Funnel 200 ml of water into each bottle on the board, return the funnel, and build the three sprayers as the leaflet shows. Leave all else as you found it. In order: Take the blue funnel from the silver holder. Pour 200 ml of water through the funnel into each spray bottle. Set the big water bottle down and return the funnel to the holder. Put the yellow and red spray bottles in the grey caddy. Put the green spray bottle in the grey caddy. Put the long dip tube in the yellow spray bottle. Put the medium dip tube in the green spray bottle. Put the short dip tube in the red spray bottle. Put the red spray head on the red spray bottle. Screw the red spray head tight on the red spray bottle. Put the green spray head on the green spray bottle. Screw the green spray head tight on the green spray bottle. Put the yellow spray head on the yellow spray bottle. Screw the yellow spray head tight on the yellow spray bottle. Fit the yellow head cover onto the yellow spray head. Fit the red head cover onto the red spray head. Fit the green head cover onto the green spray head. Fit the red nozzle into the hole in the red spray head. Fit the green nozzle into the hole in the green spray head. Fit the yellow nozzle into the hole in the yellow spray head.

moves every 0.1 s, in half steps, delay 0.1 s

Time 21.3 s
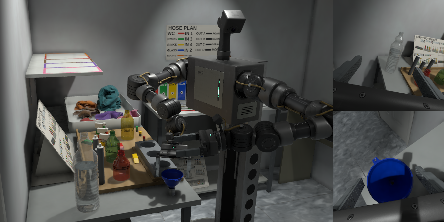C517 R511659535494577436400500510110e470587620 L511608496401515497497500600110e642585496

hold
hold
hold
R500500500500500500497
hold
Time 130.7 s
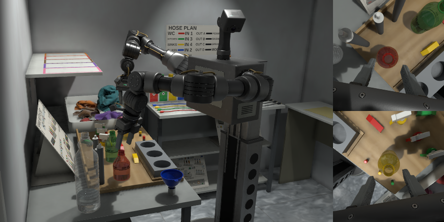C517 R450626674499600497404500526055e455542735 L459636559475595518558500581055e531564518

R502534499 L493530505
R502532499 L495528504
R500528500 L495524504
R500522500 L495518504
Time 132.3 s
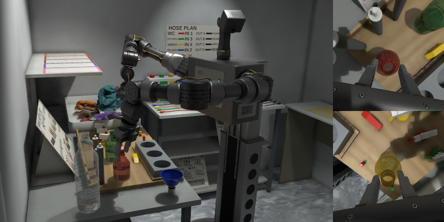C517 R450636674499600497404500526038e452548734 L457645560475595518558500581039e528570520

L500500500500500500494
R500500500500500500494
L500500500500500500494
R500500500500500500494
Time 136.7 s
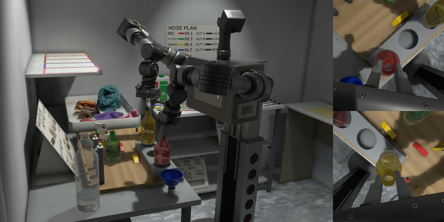C517 R481623629499600497404500527026e453525679 L500632575475595518558500582027e543554509

R502504499 L502504499
hold
hold
hold
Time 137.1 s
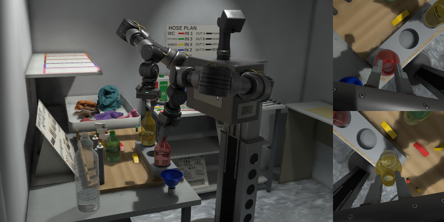C517 R482623629499600497404500526026e453526677 L500633575475595518558500582027e543556509

hold
hold
R499502503 L501500502
R499506503 L502504499
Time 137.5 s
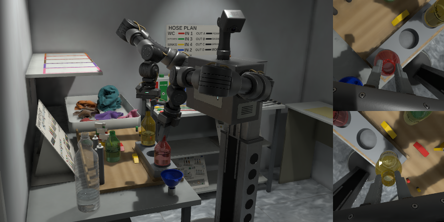C517 R481623629499600497404500526026e452526678 L500633575475595518558500582027e543556509

R499510503 L502506499
R499510503 L502508499
R499510503 L501508502
R501508502 L501510502
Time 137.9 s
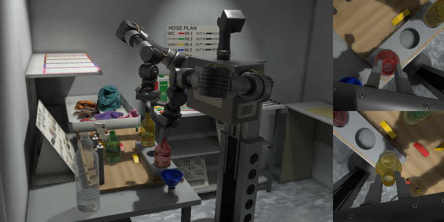C517 R481626629499600497404500526026e452527677 L500635575475595518558500582027e543557508

R502508499e499502496 L500510500
R502510499e499504496 L502512499
R502510499e498506494 L502510499
R500510500e496508495 L503510501
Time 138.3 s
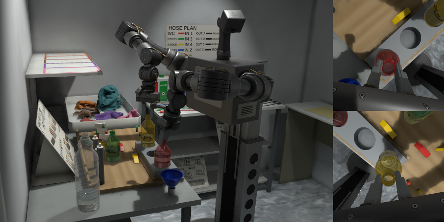C517 R481628629499600497404500526026e451529676 L500638575475595518558500582027e542559508

R500510500e496506495 L501510502
R500510500e496508495 L500512500
R500510500e494508496 L500512500
R500510500e494508496 L500512500
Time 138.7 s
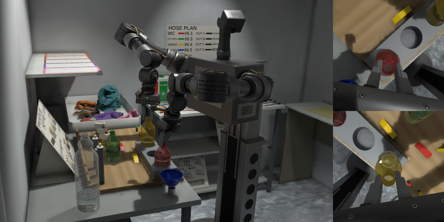C517 R481630629499600496404500526026e450530675 L500640575475595518558500582027e541561508

R500510500e496508495 L500510500
R502510499e497506497 L500508500
R503508501e497506499 L502506499
R501506502e497504499 L503504501
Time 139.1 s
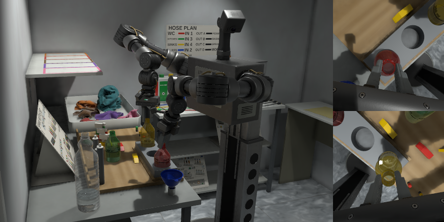C517 R481633629499600496404500527026e449532674 L500642575475595518558500582027e541563508

R501504502e497502499 L503502501
R500504500e497502499 L501502502
Re497502499 L500504500
R502502499 L500504500
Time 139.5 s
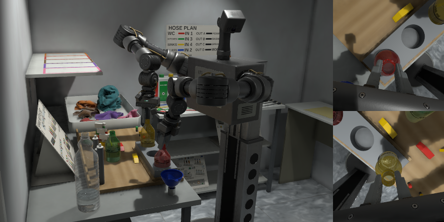C517 R481634629499600497404500526027e449533673 L500643575475595518558500582027e541564508

R501504502 L500504500
R500506500499500498500 L500506500
R500508500 L500508500
R500510500
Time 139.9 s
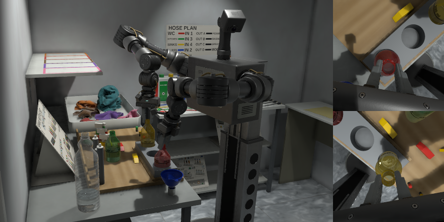C517 R481634629499600496404500527027e449534673 L500643575475595518558500582027e541564508

R500500500 L500500500
hold
hold
R500500500500500500500
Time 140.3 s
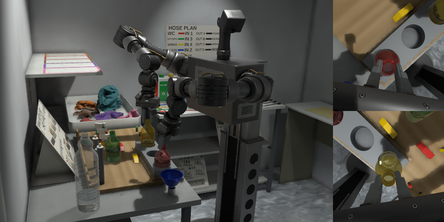C517 R481634629499600496404500527027e449534674 L500643575475595518558500582027e541564508

hold
hold
R500502500 L500502500
R500504500 L500504500
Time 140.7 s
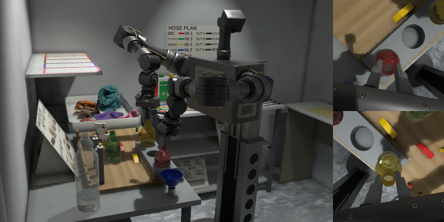C517 R481634629499600496404500526026e449534673 L500643575475595518558500582027e541564508

R500506500 L499506498
R500508500 L499508498
R500512500 L499510498
L500512500
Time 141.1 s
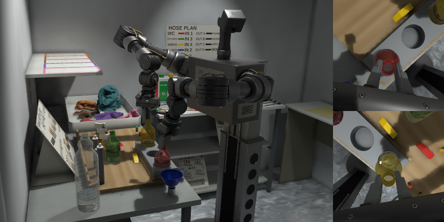C517 R481634629499600496404500527027e449534673 L500643575475595518558500582027e541564508

R500514500
hold
hold
hold
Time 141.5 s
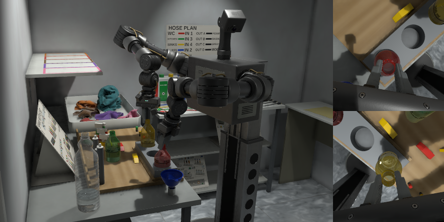C517 R481634629499600496404500527027e449534673 L500643575475595518558500582027e541564508

hold
R500510500 L499510498
R500508500 L499508498
R500506500 L499506498
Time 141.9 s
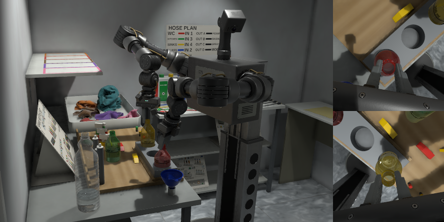C517 R481634629499600496404500527027e449534673 L500643575475595518558500582027e541564508

R500502500 L499502498
R500500500 L499500498
R500498500 L500498500
R500494500 L500496500498500501500
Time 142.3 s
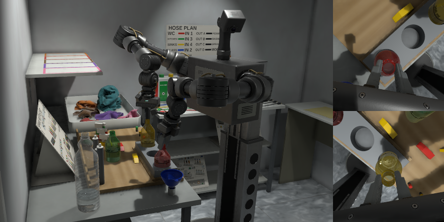C517 R481634629499600496404500527026e449534673 L500643575475595518558500581027e541564508

R500492500 L500494500
hold
hold
hold
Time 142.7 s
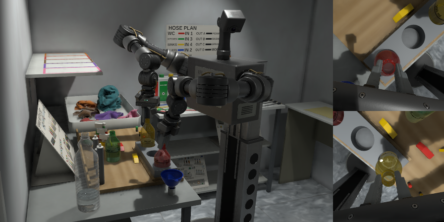C517 R481633629499600496404500526026e449533674 L500643575475595517558500581027e541563508

hold
L501498502
hold
hold
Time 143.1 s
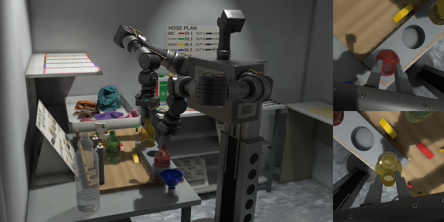C517 R481633629499600496404500527026e449533674 L500643575475595517558500581027e541563508

hold
R500500500 L502500499
R500502500 L502502499
R501504502 L500504500
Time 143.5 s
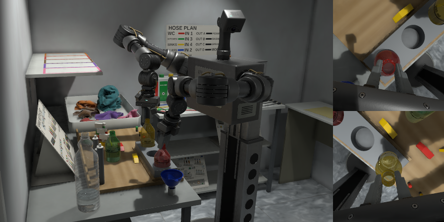C517 R481633629499600496404500526026e449533674 L500643575475595517558500581027e541563508

R501504502
L501500502
hold
hold
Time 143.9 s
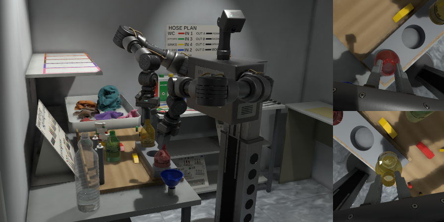C517 R481634629499600496404500526026e449534674 L500643575475595517558500581027e540564509

hold
R500502500500500500528 L500500500500500500523
hold
hold
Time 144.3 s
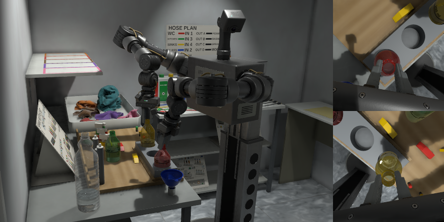C517 R481634629499600496404500527026e449534674 L500643575475595517558500581029e540564509

hold
R500500500
hold
hold
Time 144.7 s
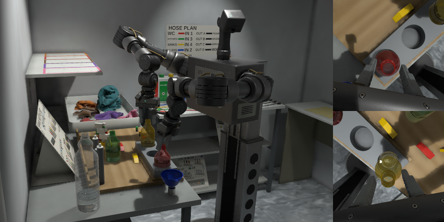C517 R481634629499600496404500526054e448534674 L500643575475595517558500581050e540564509

hold
R500496500 L500498500
R500492500 L502494499
R502486499 L505486496
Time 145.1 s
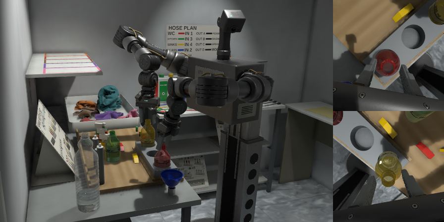C517 R481634629499600496404500526054e449534674 L500643575475595517558500581050e541564509

R502480499 L507480495
R502472499 L506474494
R498468501 L506468494
R490466495500502500500 L500462489
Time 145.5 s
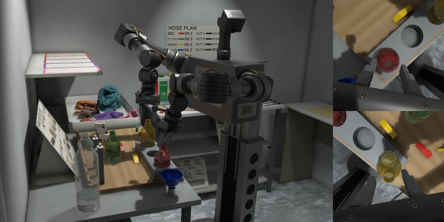C517 R481628629499600496404500527054e450530676 L501638574475595517558501582050e543560507

R483468489 L493460486500500500503
R472472480500504500500 L478462480
R462480475500506500500e505490507 L464466477500498500496
R448492467498508501500e501498497 L450470471
